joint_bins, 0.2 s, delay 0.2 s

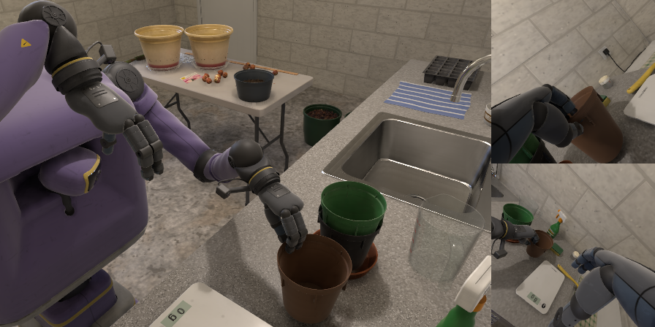R joints 113 8 -65 104 75 -116 88, 414 6 341, 0 0 -100, 100 0 0, 83, tips 17 -11 104, 26 92 107, 7 92 107. L joints 37 24 -19 110 26 -63 12, 604 188 126, 47 -17 -86, -82 28 -50, 0, tips 17 -31 105, 26 -46 106, 7 -46 106. Torso joints 355. Camera 835 -276 634, -49 68 -54, 81 58 -1

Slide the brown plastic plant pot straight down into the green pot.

128 128 128 128 128 128 128 255 128 128 128 128 128 128 128 128 128 150 125 129 131 125 103 136 0 128 128 128 128 128 128 128 128 128 128
